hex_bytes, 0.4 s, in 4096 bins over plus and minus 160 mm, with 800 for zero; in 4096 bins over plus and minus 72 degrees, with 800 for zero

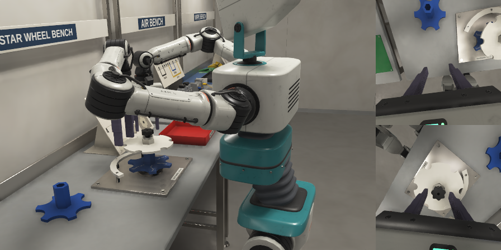R -170 430 1329, 0 100 0, -98 0 -19, 66. L -202 363 1026, 0 100 0, 28 0 96, 66. Base. Camera 629, -1 31 95, 100 3 0

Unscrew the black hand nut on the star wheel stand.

7F77F99087FC7FEB7F7C28008008008008008007C8800800800
